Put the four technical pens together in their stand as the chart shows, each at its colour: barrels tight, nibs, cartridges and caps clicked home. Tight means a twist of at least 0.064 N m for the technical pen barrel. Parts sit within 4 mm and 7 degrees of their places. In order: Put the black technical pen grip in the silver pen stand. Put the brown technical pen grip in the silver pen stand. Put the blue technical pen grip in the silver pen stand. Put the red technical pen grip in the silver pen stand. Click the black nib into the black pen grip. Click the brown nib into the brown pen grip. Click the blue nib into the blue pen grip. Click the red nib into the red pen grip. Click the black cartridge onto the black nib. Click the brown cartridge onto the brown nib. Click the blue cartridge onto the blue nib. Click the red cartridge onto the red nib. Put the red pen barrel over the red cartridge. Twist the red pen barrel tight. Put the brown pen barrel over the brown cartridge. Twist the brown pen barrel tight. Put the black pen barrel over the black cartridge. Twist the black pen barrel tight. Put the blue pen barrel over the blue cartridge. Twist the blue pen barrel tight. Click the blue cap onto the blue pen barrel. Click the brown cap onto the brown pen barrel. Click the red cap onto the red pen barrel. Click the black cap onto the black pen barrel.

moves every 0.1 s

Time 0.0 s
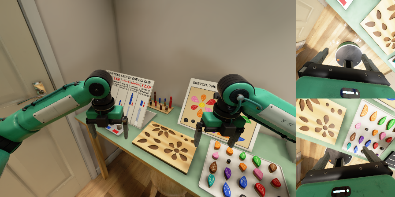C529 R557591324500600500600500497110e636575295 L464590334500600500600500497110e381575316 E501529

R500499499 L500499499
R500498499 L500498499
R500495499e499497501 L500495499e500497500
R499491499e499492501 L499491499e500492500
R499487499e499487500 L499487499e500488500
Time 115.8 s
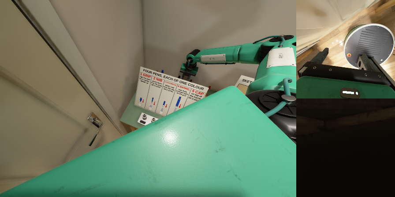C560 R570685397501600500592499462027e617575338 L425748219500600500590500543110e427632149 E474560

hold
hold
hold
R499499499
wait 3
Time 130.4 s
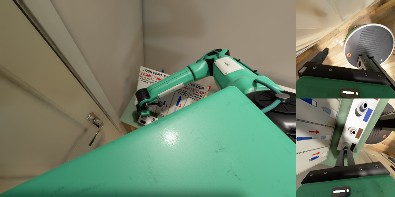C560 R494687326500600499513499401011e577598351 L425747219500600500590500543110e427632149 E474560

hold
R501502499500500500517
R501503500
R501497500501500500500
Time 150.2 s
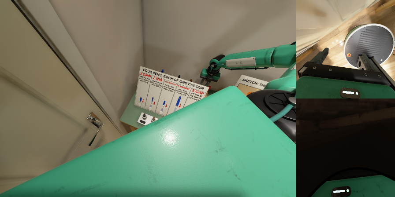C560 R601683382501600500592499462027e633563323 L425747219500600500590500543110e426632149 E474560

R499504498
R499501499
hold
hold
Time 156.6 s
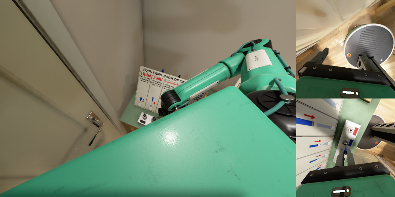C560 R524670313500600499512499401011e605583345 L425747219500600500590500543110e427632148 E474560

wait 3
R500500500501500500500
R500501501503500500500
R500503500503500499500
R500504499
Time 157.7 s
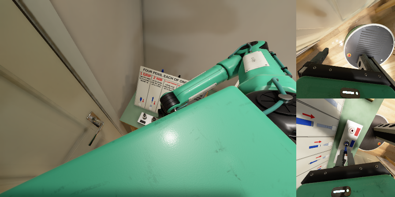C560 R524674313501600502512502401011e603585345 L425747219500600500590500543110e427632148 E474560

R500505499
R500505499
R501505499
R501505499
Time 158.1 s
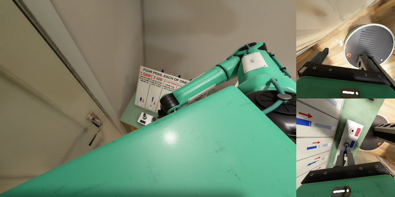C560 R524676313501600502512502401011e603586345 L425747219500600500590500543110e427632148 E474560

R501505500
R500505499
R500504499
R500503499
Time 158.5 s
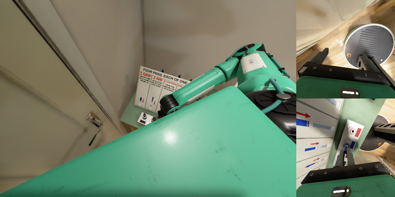C560 R524678313501600502512502401011e603587344 L425747219500600500590500543110e427632148 E474560

hold
R500501499
R500501499
R500502499
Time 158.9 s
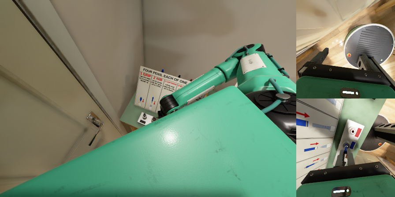C560 R524679313501600502512502401011e602588344 L425747219500600500590500543110e427632148 E474560

R500502499
R500503499
R500504500
R501507500
R501499499
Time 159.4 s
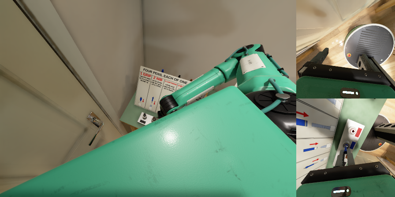C560 R524680314501600502512502401011e602589344 L425747220500600500590500543110e427632149 E474560

hold
hold
hold
hold
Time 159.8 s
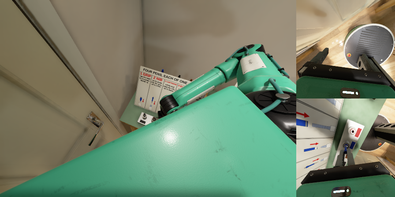C560 R524679313501600502512502401011e602588344 L425747219500600500590500543110e426632148 E474560

hold
hold
R501498499498500500500
hold
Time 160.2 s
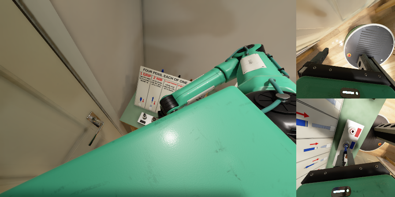C560 R524679313501600501512501401011e603588344 L425747219500600500590500543110e427632148 E474560

hold
hold
R500501499
R500502499
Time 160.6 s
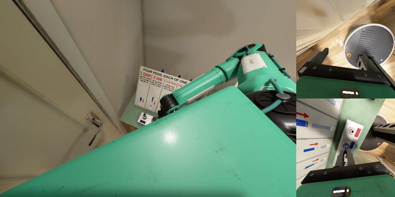C560 R524679313501600500512500401011e603588344 L425747219500600500590500543110e427632148 E474560

R500502499
R500503499
hold
R501505499
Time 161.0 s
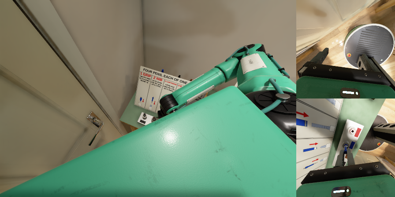C560 R524679313501600500512500401011e603588344 L425747220500600500590500543110e427632149 E474560

R501499499
hold
hold
hold
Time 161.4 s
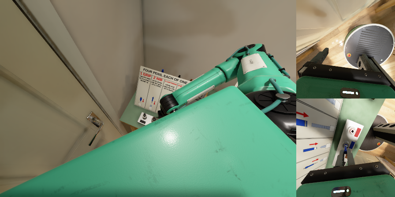C560 R524679313501600500512500401011e603588344 L425747219500600500590500543110e427632148 E474560

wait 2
R501500499
R501501499
R501503499
hold
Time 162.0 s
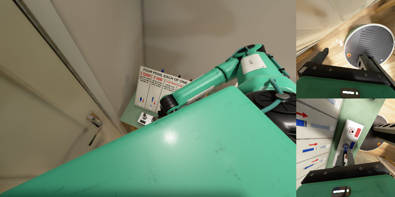C560 R524680313501600500512500401011e603588344 L425747219500600500590500543110e427632148 E474560

R500501499
R500501499
hold
R501502499
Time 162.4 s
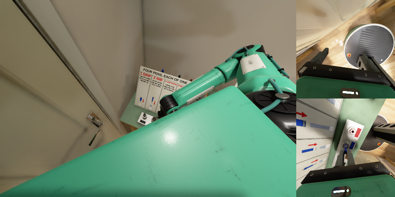C560 R524680313501600500512500401011e603588344 L425747219500600500590500543110e427632148 E474560

R501502499
R501503499
hold
R500502499
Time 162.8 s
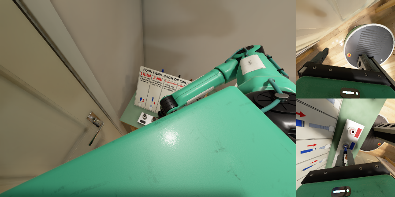C560 R524681313501600500512500401011e603589344 L425747219500600500590500543110e427632148 E474560

R500502500
hold
R501501500
R501501499
R501502499
hold
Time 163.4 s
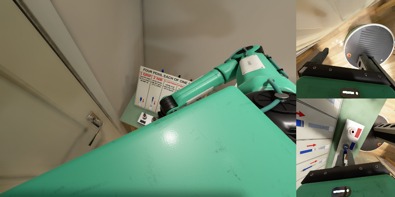C560 R524682313501600500512500401011e602589344 L425747220500600500590500543110e427632149 E474560

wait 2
R501502500
hold
R501502499
hold
R501502498
R501503499
hold
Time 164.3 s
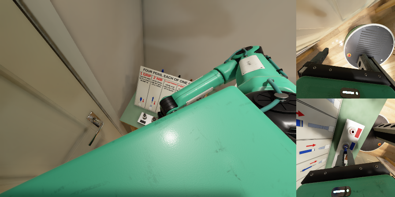C560 R524682313501600500512500401011e602590344 L425747220500600500590500543110e427632149 E474560

R501503499
R501504499
hold
R501504499
R501503499500500499500
hold
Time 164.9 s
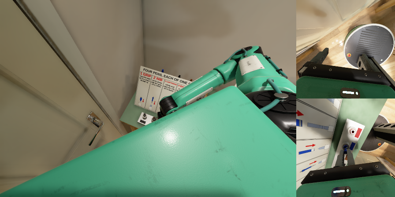C560 R524683313501600500512500401011e602590344 L425747220500600500590500543110e427632149 E474560

hold
R501503500
hold
R501503500501500499500
hold
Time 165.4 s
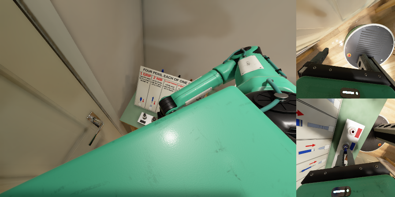C560 R524683313502600501512500401011e601590344 L425747220500600500590500543110e427632149 E474560

R501503499
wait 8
R501502500
hold
hold
R502502499
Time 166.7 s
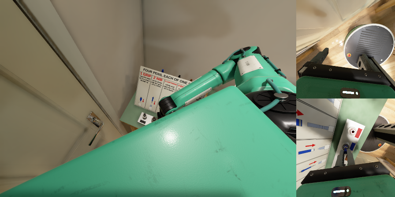C560 R524683313502600501512501401011e601591344 L425747220500600500590500543110e427632149 E474560

hold
hold
R501502498
hold
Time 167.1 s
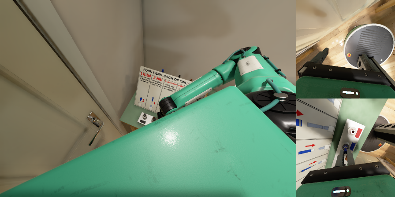C560 R524683313502600501512501401011e601591344 L425747220500600500590500543110e427632149 E474560

R500502498
R500502499
R499502500
R501502499
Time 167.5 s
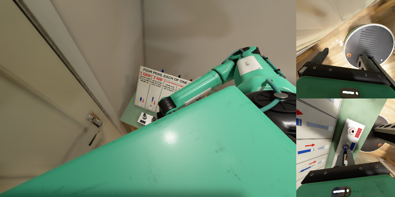C560 R524683313503600501512501401011e601591344 L425747220500600500590500543110e427632149 E474560

hold
hold
hold
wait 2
R501503499
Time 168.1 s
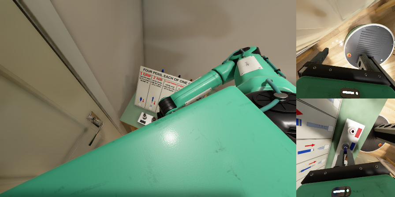C560 R524683313502600501512501401011e601591344 L425747220500600500590500543110e427632149 E474560

hold
R502504499
hold
R502503499500500499500
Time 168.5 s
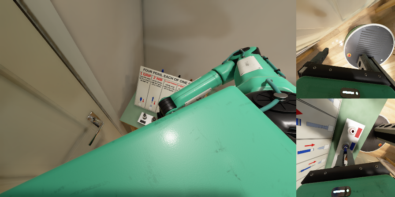C560 R524684313502600501512501401011e601591344 L425747220500600500590500543110e427632149 E474560

hold
R501503499501500499500
hold
hold
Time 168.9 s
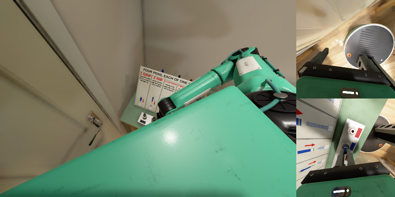C560 R524684313503600502512502401011e600592344 L425747220500600500590500543110e427632149 E474560

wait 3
R502502499
hold
hold
R501502499
R501499499500500500500
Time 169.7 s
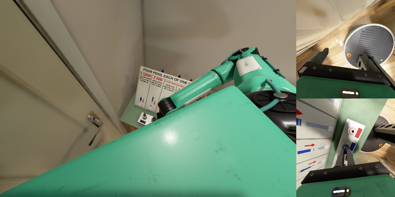C560 R524684313503600502512502401011e600592344 L425747220500600500590500543110e427632149 E474560

hold
R500500499
R500500499
hold
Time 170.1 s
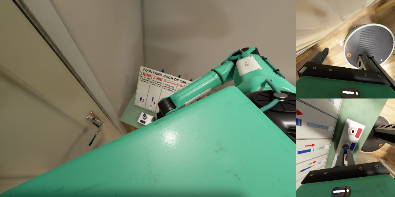C560 R524684313503600502512502401011e600592344 L425747219500600500590500543110e427632148 E474560

R500500499500500500514
R500500499500500500512
hold
hold
R501500499500500501500
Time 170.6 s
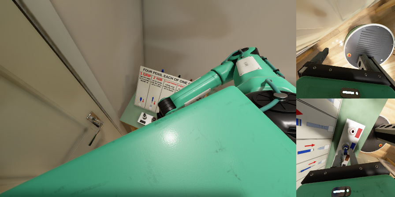C560 R524684313503600502512502401023e600592344 L425747219500600500590500543110e427632148 E474560

R501502500498500503500
R502504501498500503500
R501506500
R500505499
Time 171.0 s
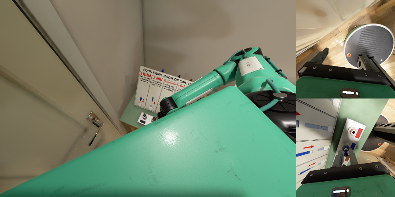C560 R524686313500600500512500401023e602591343 L425747219500600500590500543110e426632148 E474560

hold
hold
hold
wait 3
R500500500
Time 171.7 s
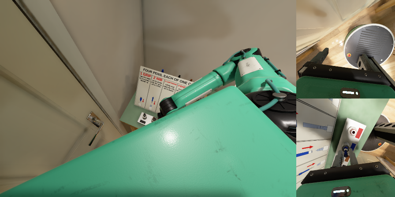C560 R524686313500600500512500401023e602592343 L425747219500600500590500543110e427632148 E474560

hold
hold
hold
R500498499499499500500
R500496498499499500477
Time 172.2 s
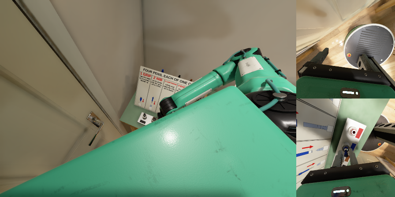C560 R524686313500600499513499401023e602591343 L425747219500600500590500543110e427632148 E474560

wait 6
R501501499
R501502499
hold
hold
R500502499
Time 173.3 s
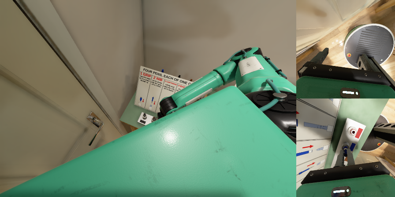C560 R524685313500600499513499401011e602591343 L425747220500600500590500543110e427632149 E474560

hold
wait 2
R501503500
R501502499
R502502499
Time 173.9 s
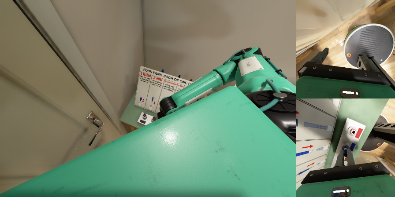C560 R524686313500600499513499401011e602591343 L425747220500600500590500543110e427632149 E474560

hold
R501502498
hold
hold
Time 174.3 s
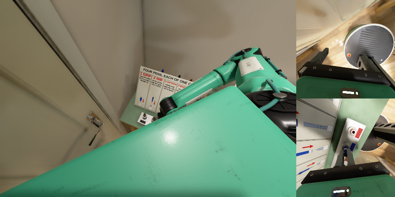C560 R524686313500600499513500401011e602591343 L425747220500600500590500543110e427632149 E474560

R500503498
R501503499
R501502499
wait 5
R501500499
R501498499
hold
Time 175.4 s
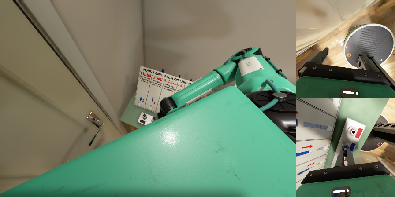C560 R524685313500600499513499401011e602591343 L425747220500600500590500543110e427632148 E474560

R500498500
hold
hold
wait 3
R500499500500500500500
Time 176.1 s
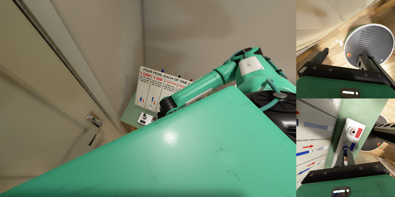C560 R524685313500600499513499401011e602591343 L425747220500600500590500543110e426632149 E474560

R501499500498500500500
R501499500497500500500
hold
R501500499
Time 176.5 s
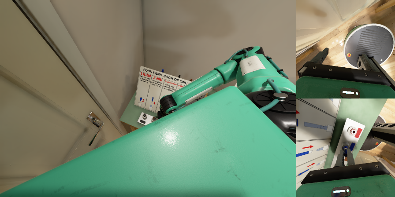C560 R524685313500600496513496401011e603590343 L425747219500600500590500543110e427632148 E474560

hold
R501501499
R501502499
R501502499
R501503499
R502504499
R500499499
